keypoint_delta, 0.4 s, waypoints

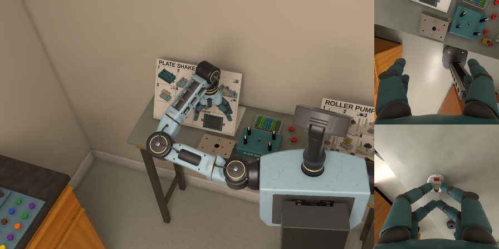R 823 1612 900, 0 100 0, 75 0 66, 13, tips 19 -15 131, 19 14 131, -19 6 127, -19 -6 127. L -60 1293 1182, 0 100 0, 99 0 -13, 112, tips 19 66 131, 19 -66 131, -19 -66 131, -19 66 131. Base. Camera 1638, -9 75 66, 99 12 0

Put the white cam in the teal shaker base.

R500483500508500508490500491t500512495i500483493m500492497r500508497 L500500500500500500500500500 B500500500
